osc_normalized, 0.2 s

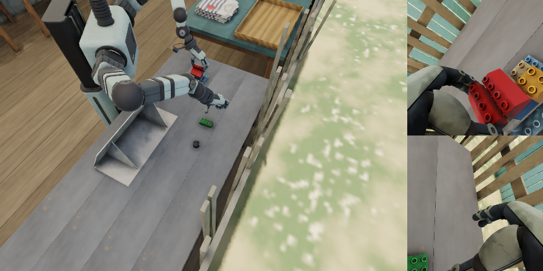R 501 -257 126, 0 0 -100, 94 34 0, 78, tips 13 -6 104, 20 85 105, 5 85 105, -8 34 55. L 435 78 77, 0 0 -100, -85 52 0, 57, tips 13 -6 104, 20 -76 105, 5 -76 105, -9 -36 47. Base. Camera 407 -893 945, 3 52 -86, 100 -5 1

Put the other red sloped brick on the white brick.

[0.000, 0.000, 0.000, 0.000, 0.000, 0.000, -0.94, 0.000, 0.000, 0.000, 0.000, 0.000, 0.000, 0.000, 0.000, 0.000, 0.000, 0.000, 0.000, -0.007, -0.016, -0.020, 0.000, 0.000, 0.000, -0.06, 0.000, 0.000, 0.000, 0.000, 0.000, 0.000, 0.000, 0.000, 0.000, 0.000, 0.000, 0.000, 0.000, 0.000, 0.000]
